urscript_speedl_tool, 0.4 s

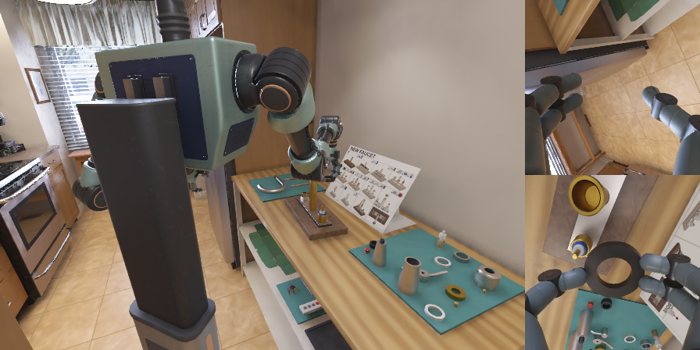R 264 430 1004, 2 100 -2, 76 0 65, 47, tips 0 -32 131, 12 32 133, -12 32 133. L -313 468 1125, 17 72 68, -22 70 -68, 60, tips 0 39 145, 12 -38 147, -12 -38 146. Base. Camera 1498, -2 37 93, 100 5 0

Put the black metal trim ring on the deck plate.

speedl(in_tool([0.124, -0.038, 0.015, 0.00, 0.00, 0.00]), a=5) # right
rq_move(190) # right
set_thumb([0.000, 0.000, 0.000]) # right
set_index([0.000, 0.000, 0.000]) # right
set_middle([0.000, 0.000, 0.000]) # right
speedl(in_tool([-0.001, 0.000, 0.000, 0.00, 0.00, 0.00]), a=5) # left
rq_move(133) # left
set_thumb([0.000, 0.000, 0.000]) # left
set_index([0.000, 0.000, 0.000]) # left
set_middle([0.000, 0.000, 0.000]) # left
set_base([0.000, 0.000, 0.000])
